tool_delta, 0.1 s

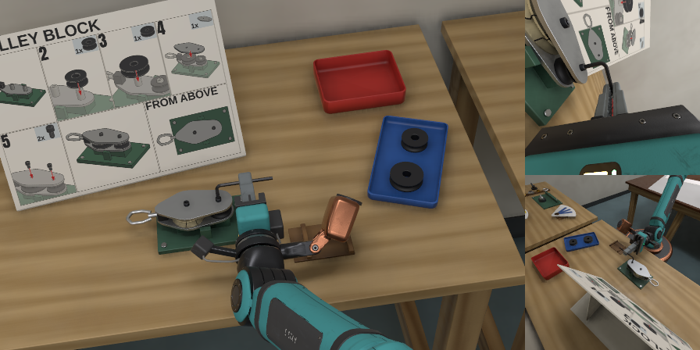R -86 942 842, -14 -1 99, 0 -100 0, 4. Base. Camera 1877, -5 74 67, 100 6 0

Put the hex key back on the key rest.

R500501498500496500496 B500500500
